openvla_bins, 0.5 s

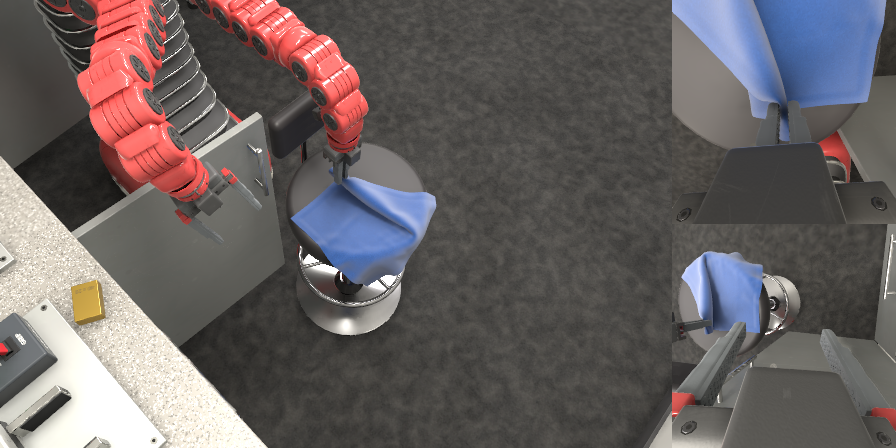R -178 -6 955, 34 42 84, -74 67 -3, 80. L 12 -111 1258, -2 48 88, -72 60 -34, 9. Camera 1716, 2 -48 -88

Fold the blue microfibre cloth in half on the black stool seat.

128 128 128 128 128 128 255 99 165 137 122 122 131 25
